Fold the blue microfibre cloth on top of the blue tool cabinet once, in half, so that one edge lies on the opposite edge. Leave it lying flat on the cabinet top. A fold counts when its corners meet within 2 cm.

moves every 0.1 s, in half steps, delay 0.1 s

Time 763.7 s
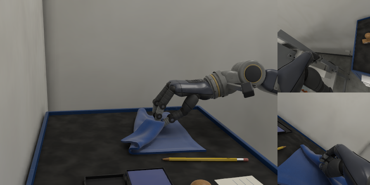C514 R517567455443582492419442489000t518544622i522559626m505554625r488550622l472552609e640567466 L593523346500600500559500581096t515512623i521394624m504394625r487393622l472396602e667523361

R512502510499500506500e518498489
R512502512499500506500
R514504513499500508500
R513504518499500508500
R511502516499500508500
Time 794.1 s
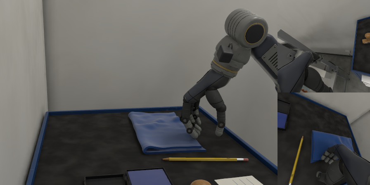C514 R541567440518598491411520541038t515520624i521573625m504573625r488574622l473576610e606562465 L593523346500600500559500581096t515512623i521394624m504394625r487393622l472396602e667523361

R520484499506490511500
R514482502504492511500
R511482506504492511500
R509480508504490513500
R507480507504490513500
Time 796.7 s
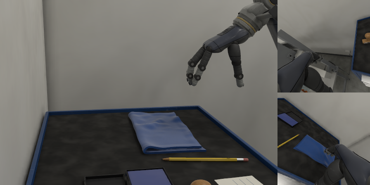C514 R549544466494600499401494489096t515488623i521604625m504606626r488607621l472604602e611563473 L593523346500600500559500581096t515512623i521394624m504394625r487393622l472396602e667523361

R504488533500486500500
R502490527500490500500
R503494517l499501500
hold
hold
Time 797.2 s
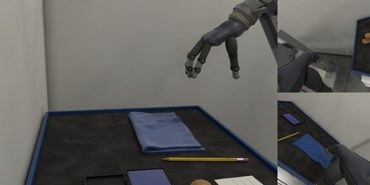C514 R550542474493600498403493479096t515488623i521604625m504606626r488607621l472604602e608562478 L593523346500600500559500581096t515512623i521394624m504394625r487393622l472396602e667523361

hold
hold
R502498500
hold
hold
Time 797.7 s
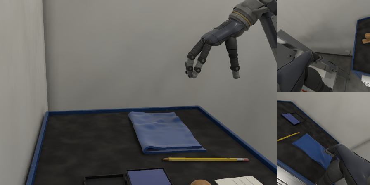C514 R550542474493600498403493479096t515488623i521604625m504606626r488607621l472605602e608562478 L593523346500600500559500581096t515512623i521394624m504394625r487393622l472396602e667523361

hold
hold
hold
hold
hold
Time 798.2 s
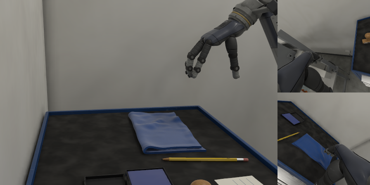C514 R550542474493600498403493479096t515488623i521604625m504606626r488607621l472605602e607562478 L593523346500600500559500581096t515512623i521394624m504394625r487393622l472396602e667523361

done
